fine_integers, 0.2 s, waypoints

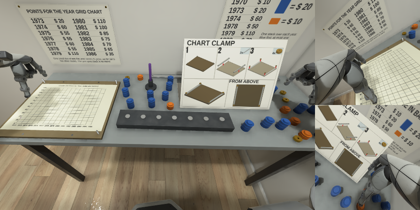R 450 -572 937, 0 4 -100, 100 -1 0, 64, tips 9 -5 134, 16 103 136, 7 47 81, -11 43 71. L 600 402 943, 0 0 -100, -100 0 0, 74, tips 9 10 133, 16 -112 134, 6 -47 81, -11 -44 72. Base. Camera 131 -9 1275, 67 -8 -74, -12 -99 0
44969,-57226,93742,-22151,-21855,-474,6424,944,-530,13390,1627,10313,13599,651,4716,8057,-1089,4331,7147,60038,40226,94348,22175,-22225,-22,7353,873,1018,13299,1617,-11225,13395,624,-4686,8057,-1051,-4365,7166,0,0,0

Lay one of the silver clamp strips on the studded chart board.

47488,-60846,92339,-21991,-21040,-1478,5607,1047,150,13370,1626,9847,13495,629,4686,8107,-1026,4301,7129,60056,40212,94340,22178,-22224,-36,7366,877,993,13308,1680,-11249,13479,613,-4711,8119,-1056,-4285,7137,0,1,0
